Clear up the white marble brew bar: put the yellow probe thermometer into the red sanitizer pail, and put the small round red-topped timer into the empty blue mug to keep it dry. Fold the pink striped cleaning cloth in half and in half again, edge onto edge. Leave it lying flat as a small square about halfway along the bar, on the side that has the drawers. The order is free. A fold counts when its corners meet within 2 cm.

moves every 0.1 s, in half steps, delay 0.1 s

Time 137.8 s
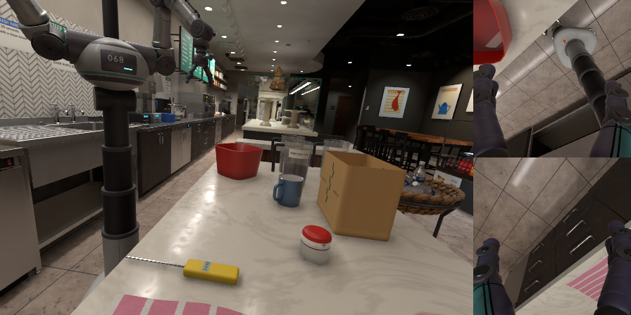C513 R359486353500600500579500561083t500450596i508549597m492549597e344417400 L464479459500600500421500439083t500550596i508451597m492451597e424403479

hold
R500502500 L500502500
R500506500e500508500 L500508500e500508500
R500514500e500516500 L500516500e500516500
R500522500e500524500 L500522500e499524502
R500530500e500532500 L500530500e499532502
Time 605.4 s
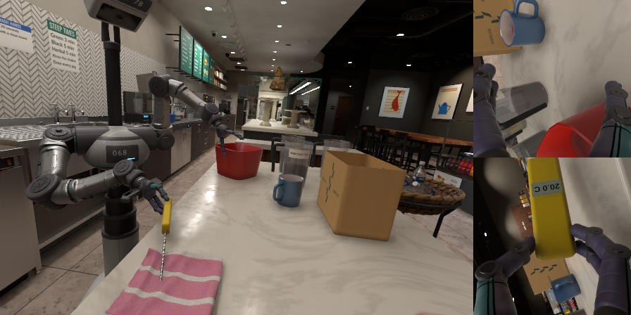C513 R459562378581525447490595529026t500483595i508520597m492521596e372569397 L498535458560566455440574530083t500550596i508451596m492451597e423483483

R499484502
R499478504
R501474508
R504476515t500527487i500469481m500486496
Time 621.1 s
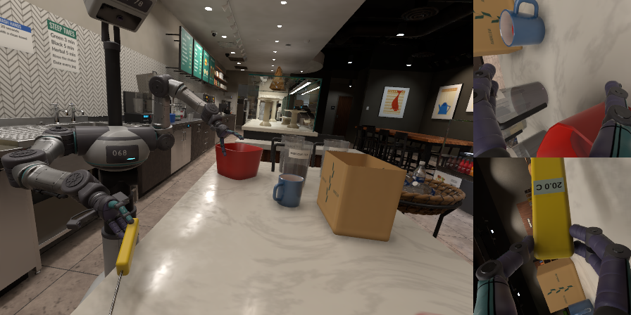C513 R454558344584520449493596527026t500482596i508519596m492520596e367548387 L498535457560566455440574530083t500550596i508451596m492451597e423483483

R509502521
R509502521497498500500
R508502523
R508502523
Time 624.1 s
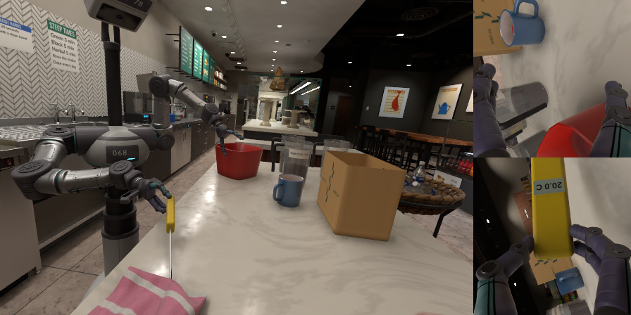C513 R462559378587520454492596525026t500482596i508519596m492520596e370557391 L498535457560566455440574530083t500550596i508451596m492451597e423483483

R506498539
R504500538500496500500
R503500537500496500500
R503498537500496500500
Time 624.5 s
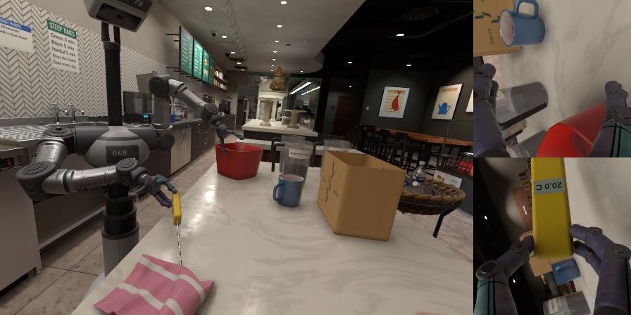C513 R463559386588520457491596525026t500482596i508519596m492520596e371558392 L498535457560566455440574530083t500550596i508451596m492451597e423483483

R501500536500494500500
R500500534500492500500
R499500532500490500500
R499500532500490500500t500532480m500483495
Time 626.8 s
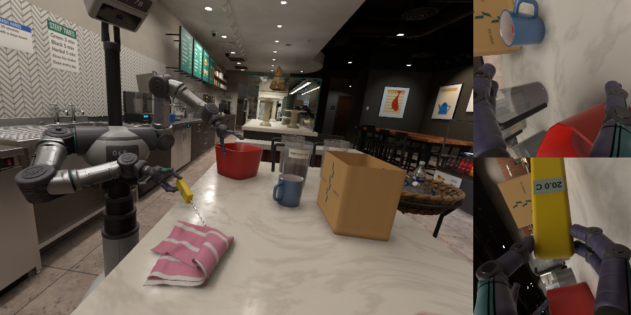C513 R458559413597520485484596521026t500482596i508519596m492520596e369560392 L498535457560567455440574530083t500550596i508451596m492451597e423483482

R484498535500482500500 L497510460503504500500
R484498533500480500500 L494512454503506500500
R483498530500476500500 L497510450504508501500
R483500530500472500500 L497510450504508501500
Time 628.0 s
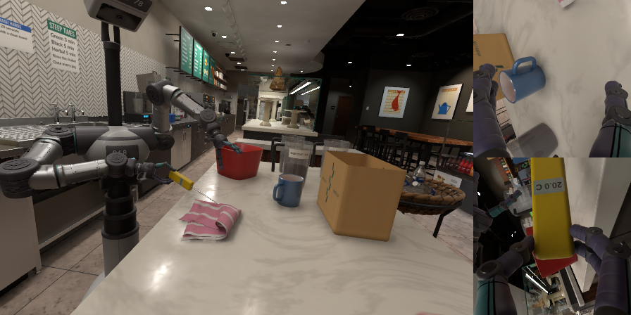C513 R448559429595519526477596513026t500482596i508519596m492520596e362555387 L497543428552571453444570544083t500550596i508451596m492451597e427491467

L496510448504508501500e513518479
L497510450504508501500e512520477
L497512450502506501500e512522477
L495512449502506501500e512524477
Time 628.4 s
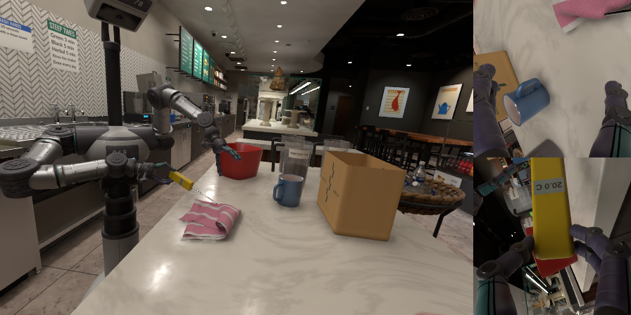C513 R449559429595519526476596513026t500482596i508519596m492520596e362555387 L496546416549573452446569549083t500550596i508451596m492451597e430496461

L495512449504508501500e514526478
L497512450504508501500e514526478
L498510459503506500500e513522482
L498508469e511516488
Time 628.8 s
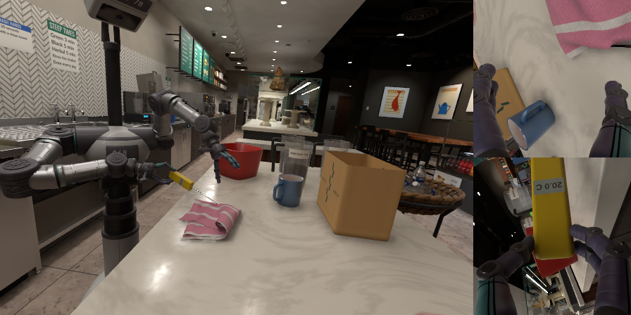C513 R449559429595519526477596514026t500482596i508519596m492520596e362555387 L496548405546574452448567553083t500550596i508451596m492451597e433501456

L497504483500502500500
hold
hold
hold
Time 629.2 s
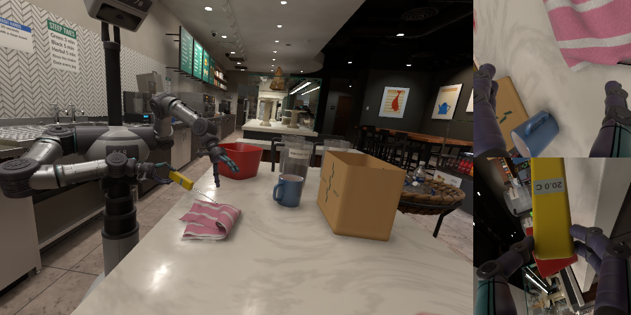C513 R449559429595519526476596514026t500482596i508519596m492520596e362555387 L496549402546574451449567554083t500550596i508451596m492451597e434502456

hold
L500498500
L502498501
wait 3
R507500498
R515500493
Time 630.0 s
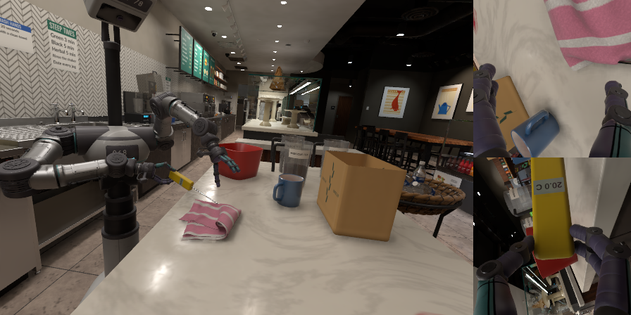C513 R449559429595519526477596514026t500482596i508519596m492520596e362555387 L496549402546574451449567554083t500550596i508451596m492451597e434502456

R518498493
R516498492
R516500492
R516500492
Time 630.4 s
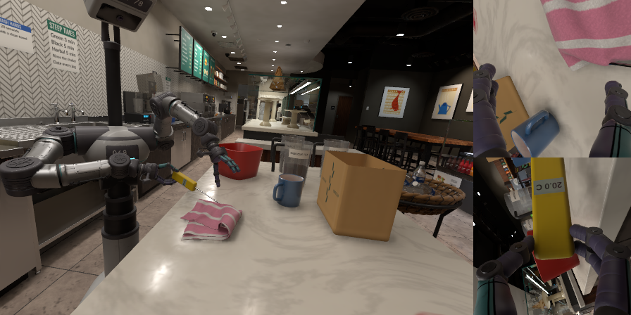C513 R452559427595519526477596514026t500482596i508519596m492520596e364554388 L496549402546574451449567554083t500550596i508451596m492451597e434502456

hold
R503498500498500499500
hold
hold
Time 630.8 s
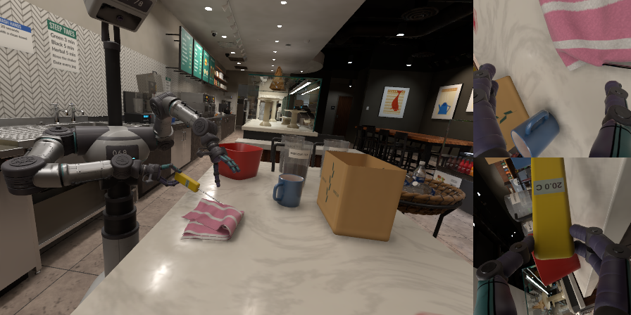C513 R454559426595519526477596513026t500482596i508519596m492520596e365553388 L496549402546574451449567554083t500550596i508451596m492451597e434502456

hold
L505506494
L509514484
L514520478
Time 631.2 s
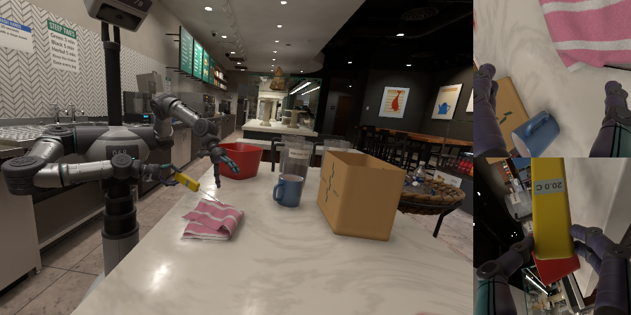C513 R454559426595519526477596513026t500482596i508519596m492520596e365553388 L497551401546574451449567554083t500550596i508451596m492451597e435504455

L516522475
L518524476
L517526477
L514524481
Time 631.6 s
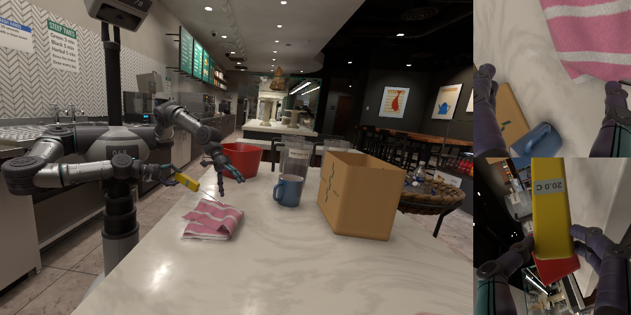C513 R454559426595519526477596513026t500482596i508519596m492520596e365553388 L501556395546574451449567554083t500550596i508451596m492451597e439511451

L510524483
L507522488
L506522492
L505520496
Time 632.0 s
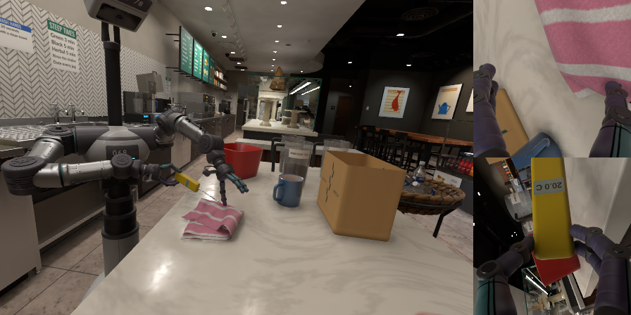C513 R454559426595519526477596513026t500482596i508519596m492520596e365553388 L502561393546574451449567554083t500550596i508451596m492451597e442517450

L504520498
L501516498
L501514498
hold
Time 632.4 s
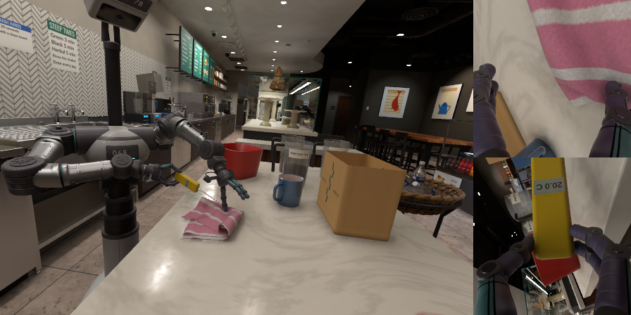C513 R454559426595519526477596513026t500482596i508519596m492520596e365553388 L503564392546574451449567554083t500550596i508451596m492451597e443519449

L500504500
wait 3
R496498502 Lt500501499
R494498505
R490498507 Lt500502499
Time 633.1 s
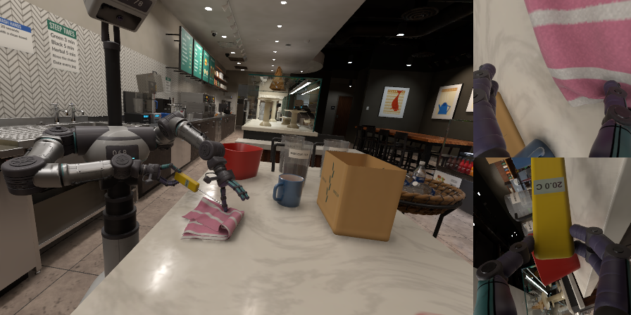C513 R453559427595519526477596513026t500482596i508519596m492520596e365553388 L503564392546575452449567554083t500549596i508451596m492451597e443519449

R487498511
R487498511
R487498511
R486498509
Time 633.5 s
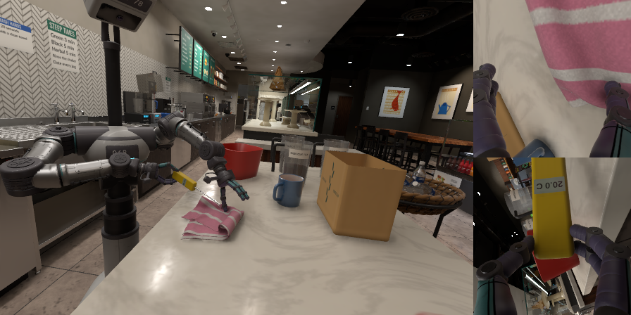C513 R451559429595519526477596513026t500482596i508519596m492520596e364554388 L503564392546575452449567554083t500550596i508451596m492451597e443519449

R485496511
R486496512
R485496514
R483496513 Lt500496502
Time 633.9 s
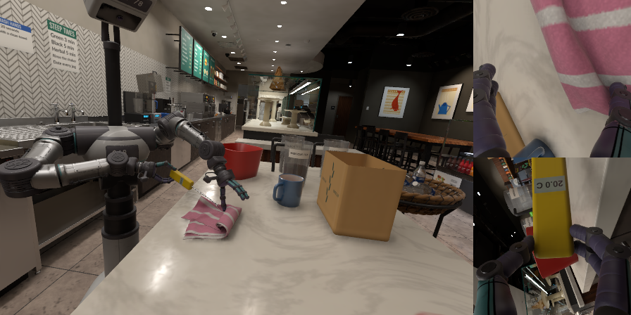C513 R448559431595520525477596513026t500482596i508519596m492520596e362555387 L503564392545575452449566554083t500555594i508451596m492451597e443519449

R483496513 Lt500494503
R486496512 Lt500491505
R489496509 Lt500488506
Lt500485507
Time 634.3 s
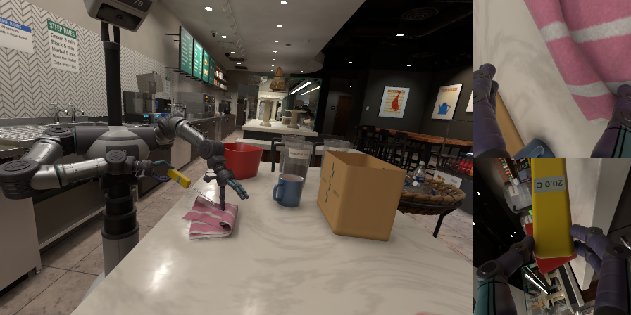C513 R446558432595519525477596513026t500482596i508519596m492520596e362556387 L503564392545575452448566555083t500560591i508451596m492451597e443519449

R495498504 Lt500483508
Lt500481508
Lt500480508
Lt500482506
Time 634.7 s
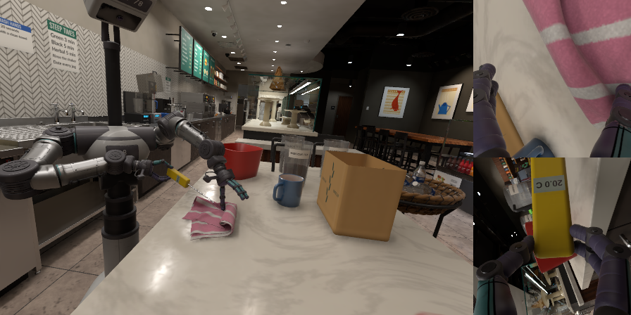C513 R445558433595519526477596513026t500482596i508519596m492520596e361556387 L503564392545575452448566555083t500551595i508451596m492451597e443519449

Lt500487504
Lt500495501
Lt500505499
Lt500511497
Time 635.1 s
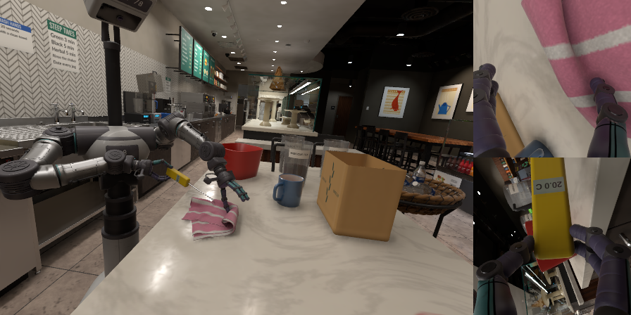C513 R445558433595519526477596513026t500482596i508519596m492520596e361556387 L503565392546575452449567554076t500538600i508451596m492451597e443520449

hold
Lt500509496
Lt500509496
Lt500509496
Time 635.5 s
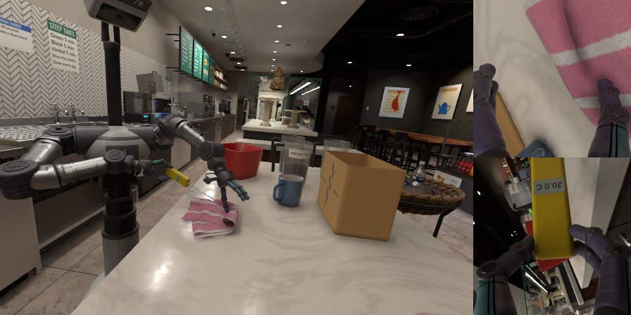C513 R445558433595519526477596513026t500482596i508519596m492520596e361556387 L503565392546574451449567554083t500545598i508451596m492451597e443519449

hold
Lt500508496
Lt500508496
hold
R498498503 Lt500507497
R495498506 Lt500507497
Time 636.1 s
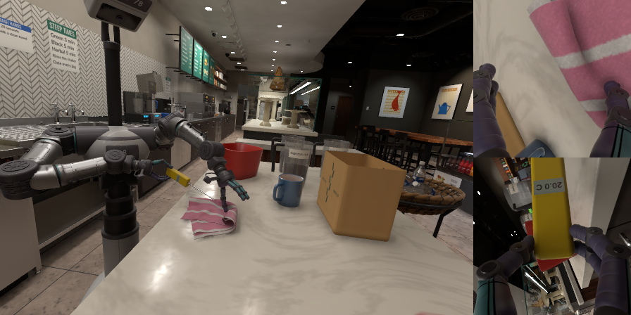C513 R445558433595519526477596513026t500482596i508519596m492520596e361556387 L503564392546574451449567554083t500549596i508451596m492451597e443519449

R493498510
R490496510
R490496510
R490496510
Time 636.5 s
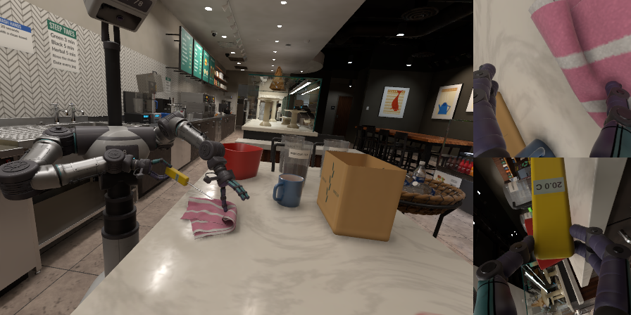C513 R443557435595519526477596513026t500482596i508519596m492520596e361556387 L503564392546574451449567554083t500550596i508451596m492451597e443519449

R492496511
R490496510
R491498509 Lt500505498
R492498507
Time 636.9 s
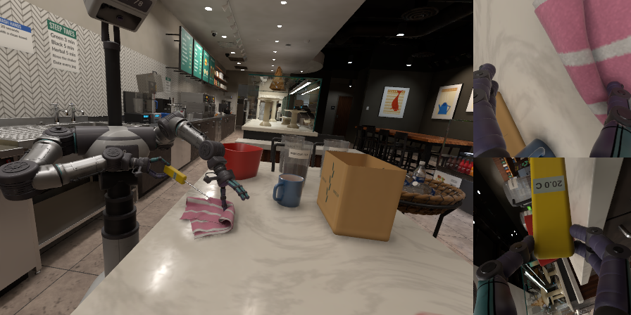C513 R441557437595519526477596513026t500482596i508519596m492520596e361557387 L503564392546574451449567554083t500552595i508451596m492451597e443519449

R496498505 Lt500503499
Lt500501499
Rt500532479
Lt500499500
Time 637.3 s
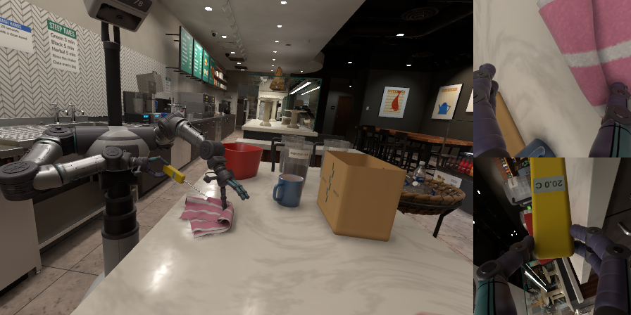C513 R440557438595519526477596513026t500482596i508519596m492520596e361557388 L503564392546575452449567554083t500554594i508451596m492451597e443519449

hold
Lt500498501
L500504500t500497501
L498498503t500497502
L494488508t500497502
L489478512t500497502
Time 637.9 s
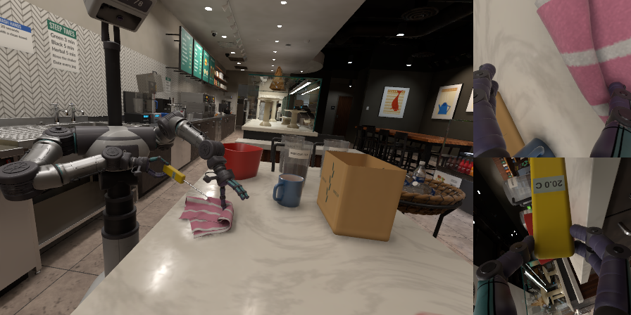C513 R440557438595519526477596513026t500483596i508519596m492520596e361557388 L502564393546575452449566555083t500552595i508451596m492451597e442517450

L487474515t500498501
L487474518t500499500
L488476523500504500500t500498500i500502500m500502500
L490482530500514500500t500495502i500505502m500505502
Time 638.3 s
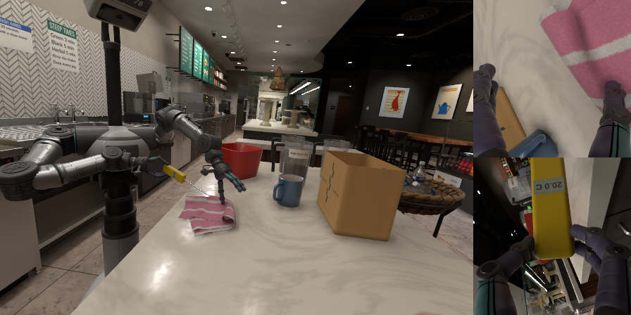C513 R440557438595519526477596513026t500483596i508519596m492520596e361557388 L500559396546574451450567555083t500549596i508451596m492451597e439510452

R500498500 L494488535498522499500t500500499i500501500m500501500
R502496497 L496490539498526499500t500498499i500503500m500503500
R504494495 L495490541498526499500t500498499i500503499m500503499
R504492491498500499500 L495492541497528500500t500496499i500504499
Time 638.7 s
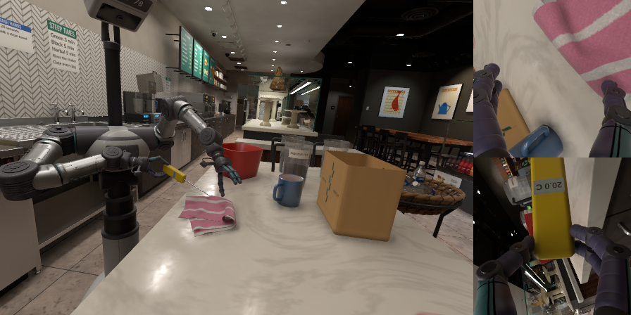C513 R441556437595519526477596513026t500483596i508519596m492520596e361557387 L498556402539574445458568560082t500547597i508454597m492454597e443503460

R505490489 L495492541497528500500t500496500i500504500m500503500
R505490489500500497500 L495492544498528499500t500496500i500504500m500504500
R505492489500500497500 L495492544498528499500t500496500i500505500m500504500
R505492489498500496500 L495494541498526499500m500504500
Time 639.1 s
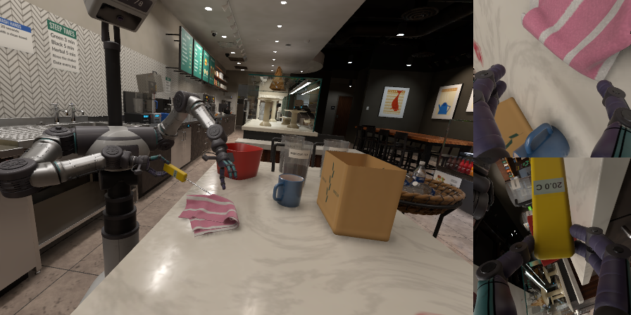C513 R442554435595518526478597513026t500483596i508519596m492520596e360555387 L497554412526572436473569567072t500542596i508460597m492459597e453497477

R505490489 L494494538498524499500t500497500i500504500m500504500e519496546
R504492491 L496494532498522499500t500497500m500504500e513498537
R503494492 L498494523500516500500
L499498512500508500500t500498500i500502500m500501500
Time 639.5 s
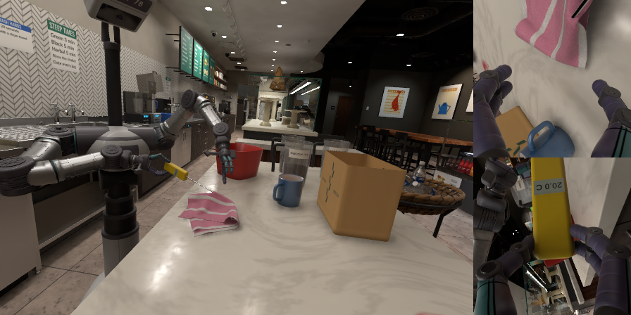C513 R443553433595517526479597512026t500483596i508519596m492520596e360553386 L496553419516571431484570569064t500539596i508464597m492463597e456496485

Lt500490500i500510500m500508500
L499500502t500500499i500501500m500501500
Lt500497500i500503500m500503500
Lt500503500i500496500m500497500
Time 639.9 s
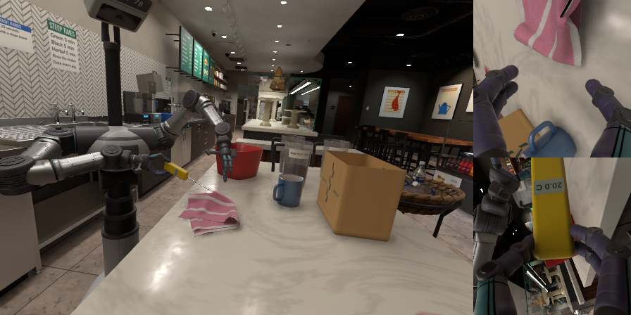C513 R443553432595517526479597512026t500483596i508519596m492520596e360553386 L495553420514571431487571570054t500534596i508469597m492467597e456496486

L500500497t500501500i500498500m500499500
L498504493503502502500
L497510490506504502500t500497500i500502500m500502500
L497514488507506500500t500493500i500505500m500503500
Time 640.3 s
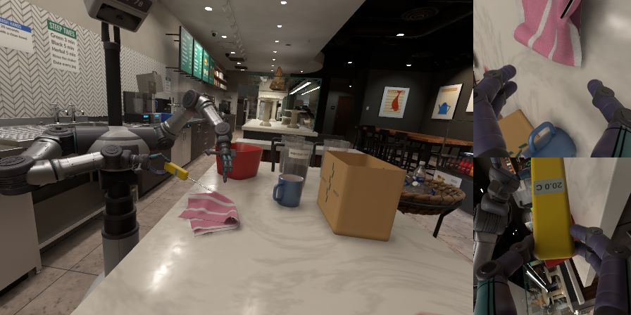C513 R443553432595517526479597512026t500483596i508519596m492520596e360553386 L495554420512572432487569571058t500535596i508466597m492466597e456497484

L493516485509506501500t500499500i500501500m500500499
L495516484510506500500t500497500i500503500m500502500
L495516484510506500500t500498500i500504500m500504500
L495516484510506503500m500505500
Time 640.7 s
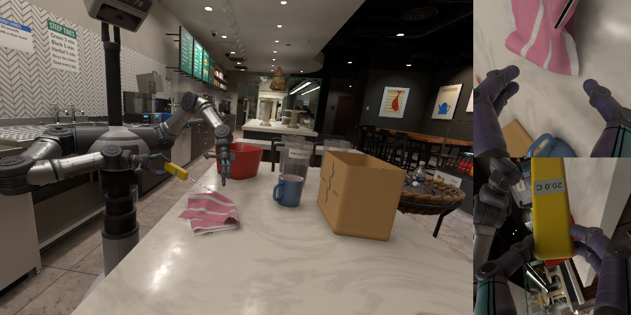C513 R443553432595517526479597512026t500483596i508519596m492520596e360553386 L494557416509577436490564576051t500531596i508469597m492468597e456499478

L495516484509506501500t500497500i500504500m500505500
L495514486507506500500i500503500m500504500
L496508492506504499500t500497500
L498504496t500495500i500505500m500505500
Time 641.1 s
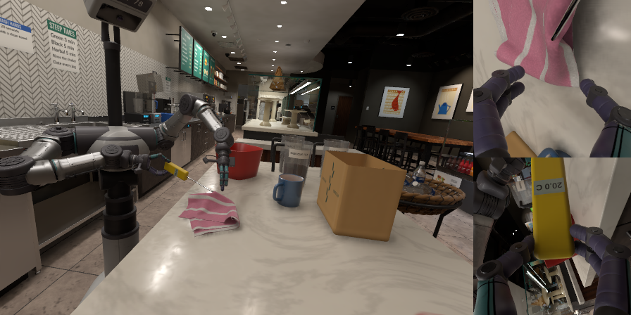C513 R443553432595517526479597512026t500483596i508519596m492520596e360553386 L493560413506581441493559580043t500528596i508474597m492473597e455501474

L500500500502500501500t500499500i500501500m500501500
Lt500499500
Lt500501500
L498502499
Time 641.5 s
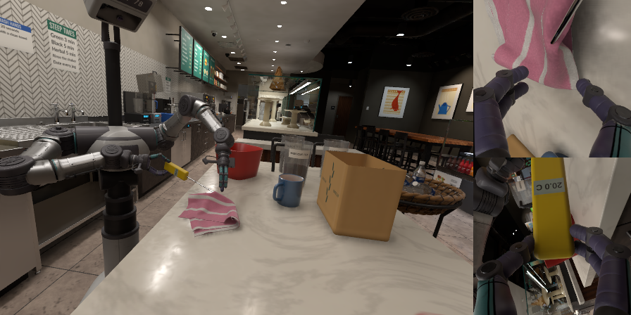C513 R443553432595517526479597512026t500483596i508519596m492520596e360553386 L493561413505581442493558581039t500526596i508476597m492475597e455502473

L501506496
L500510493t500499500m500501500
L501514488
L499518487i500501500
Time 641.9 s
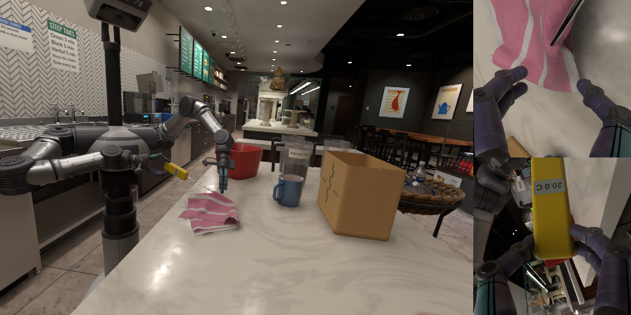C513 R443553432595517526479597512026t500483596i508519596m492520596e360553386 L493563412505581442493558581039t500526596i508475597m492475597e456503472

L501518486t500494499i500505499m500504499
L499516487t500499500i500501500m500501500
L500514490
L500510493
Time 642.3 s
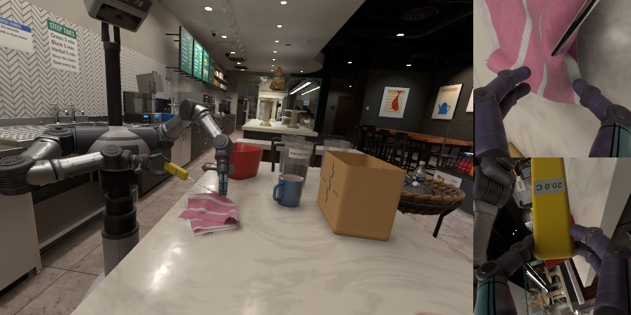C513 R443553432595517526479597512026t500483596i508519596m492520596e360553386 L493567409505581442493558581035t500523596i508477597m492477597e457506469

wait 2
Lt500499500i500501500m500501500
Lt500496500i500503500m500503500
Lt500499500i500501500m500501500
Lt500497500i500503500m500503500
Lt500491498i500507499m500507499
Lt500499500i500501500m500501500
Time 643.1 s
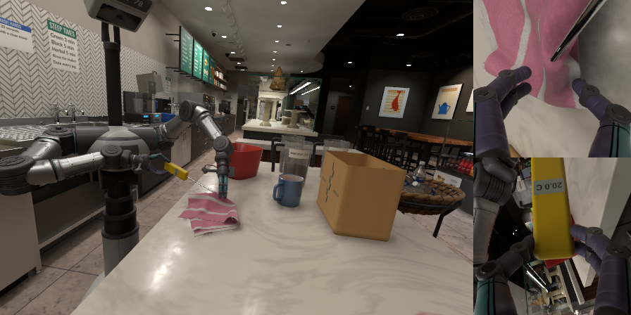C513 R443553432595517526479597512026t500483596i508519596m492520596e360553386 L493567408505581442493558581032t500521596i508479597m492479597e457507469

Lt500497500i500502500m500503500
Lt500491497i500508498m500508498
Lt500498500i500502500m500502500
Lt500499500m500501500
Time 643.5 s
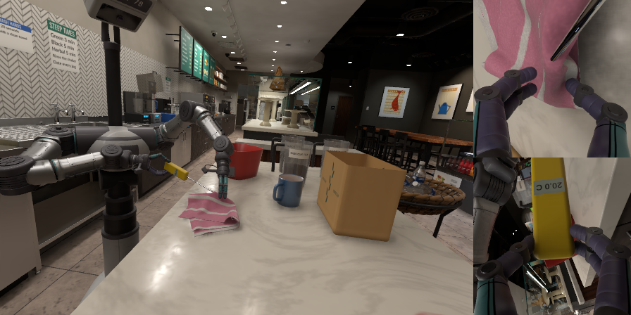C513 R443553432595517526479597512026t500483596i508519596m492520596e360553386 L494567408505581442493558581016t500513594i508486596m492486596e457507469

Lt500493498i500505499m500506499
Lt500500501i500501501m500501501
Lt500500501i500501500m500501500
Lt500490496i500509497m500509497
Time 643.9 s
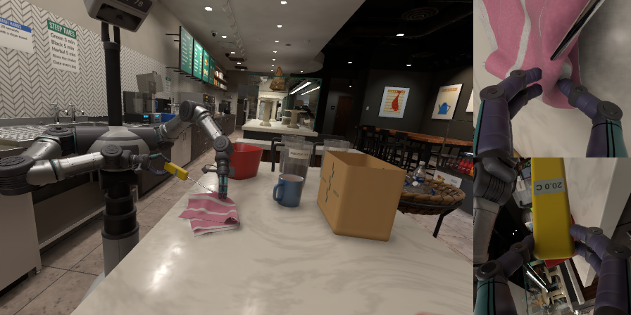C513 R443553432595517526479597512026t500483596i508519596m492520596e360553386 L493567408505581442493558581014t500512595i508486596m492487596e457507469

Lt500480489i500517493m500517493
Lt500473479i500524487m500523487
Lt500479484i500520489m500519489
Lm500519489
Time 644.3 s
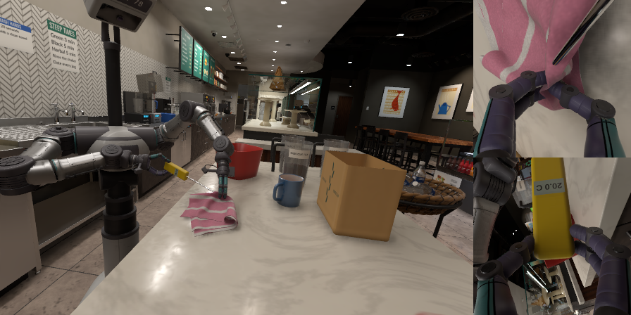C513 R443553432595517526479597512026t500483596i508519596m492520596e360553386 L493567408505581442493558581000t500502591i508497593m492494593e457507469

hold
Lt500480484m500520488
Li500517489
hold
Lt500480483i500518489m500521488
hold
hold
Lt500479483m500521487
Li500518488
Lt500479482
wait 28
R496498502
R492498504
R491498506
R488496506
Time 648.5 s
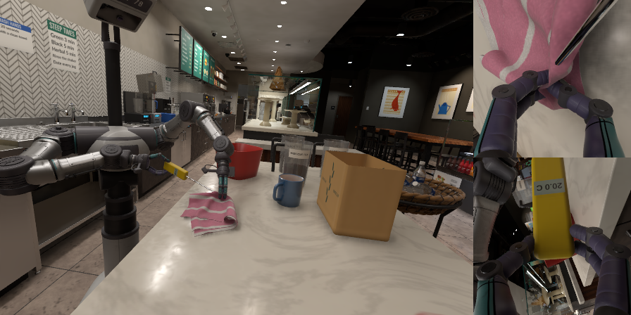C513 R442553433595517526479597512026t500483596i508519596m492520596e360553386 L493567408505581442493558581000t500501592i508497594m492494595e457507469

R487496508 L500500500
R487496508
R486496509
R483496510
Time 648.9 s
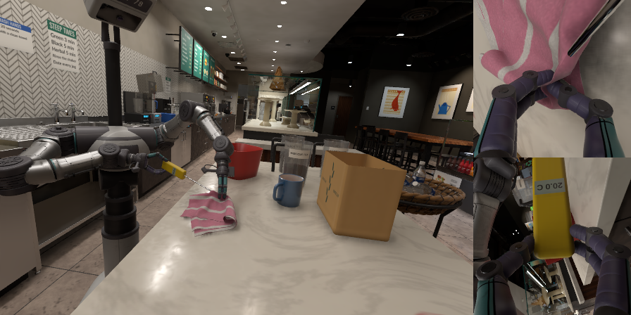C513 R440552434595517525479597512026t500483596i508519596m492520596e359553386 L493567408505581442493558581000t500502592i508497594m492495595e457507469

R486494509
R487494508 L504502501498500499500i500518488
R488496506 L506502499
hold
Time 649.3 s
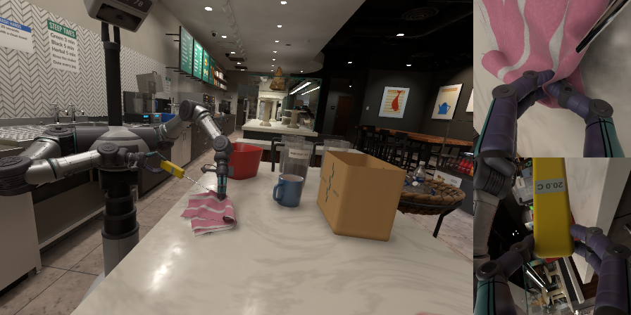C513 R438552435595517526479597512026t500483596i508519596m492520596e358553386 L493567409505581441493559581000t500501592i508497594m492495595e457507470

R497498500
hold
hold
hold
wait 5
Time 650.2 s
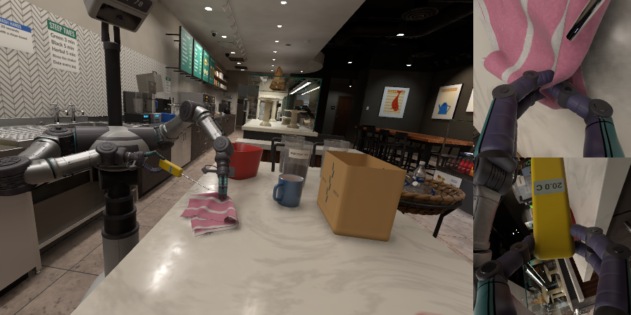C513 R438551435595517526479597512026t500483596i508519596m492520596e358553386 L494567408505581441493559581000t500501592i508497594m492494595e457507469

hold
hold
hold
hold
hold
hold
hold
hold
hold
hold
hold
hold
hold
hold
hold
hold
hold
hold
Lm500522486
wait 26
Lt500481485i500516490m500520488
Lt500483488i500514492m500518490
L498498499t500484489i500513492m500517490
Lt500491496i500507497m500511495
Lt500504502i500497501m500500499
L497500500t500511504i500492502m500494501
L496500499t500511504i500492502m500495501
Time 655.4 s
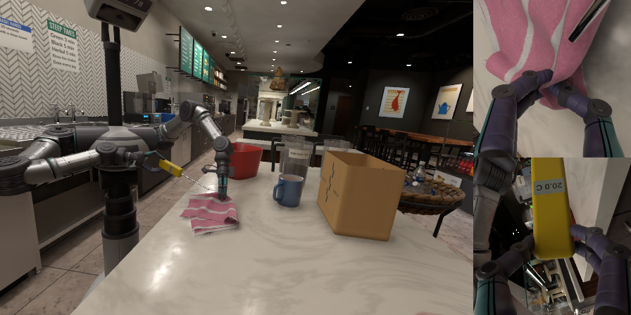C513 R438551435595517526479597512026t500483596i508519596m492520596e358553386 L493567408505581441493559581000t500502593i508495595m492493596e457507469

Lt500513503i500490502m500492501
Lt500507501i500494501
Lt500503500i500497500m500497500
hold
